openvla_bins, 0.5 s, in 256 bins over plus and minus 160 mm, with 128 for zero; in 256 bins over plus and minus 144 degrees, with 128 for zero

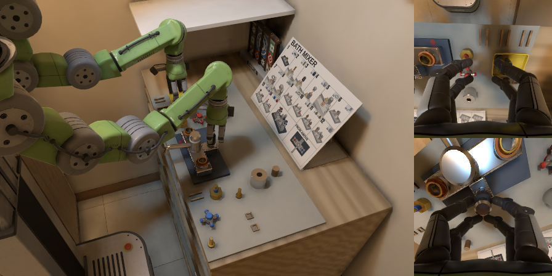R 33 -5 1117, 0 69 72, 14 -71 69, 31, tips 19 -23 146, 18 23 147, -18 9 143, -18 -8 143. L -111 -166 1230, 0 70 72, -33 -68 66, 37, tips 19 26 147, 18 -26 146, -18 -26 147, -18 26 147. Base. Camera 896, 0 -69 -72

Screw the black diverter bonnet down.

122 119 137 128 91 90 57 127 130 128 128 125 128 128 135 131 128 121 131 128 128 128 128 128 128 75 128 128 128 128 128 128 128 128 128 128 128 128 128 128 128
